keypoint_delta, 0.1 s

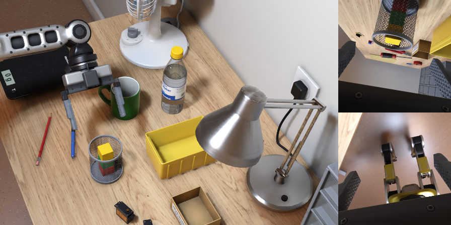R -229 804 288, 0 100 0, -32 0 -95, 110. L -112 1035 880, 29 67 -69, 92 1 40, 110. Camera 1176, 4 75 66, 100 -6 0

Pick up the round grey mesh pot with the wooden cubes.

R500500500 L502514500500493489497496497
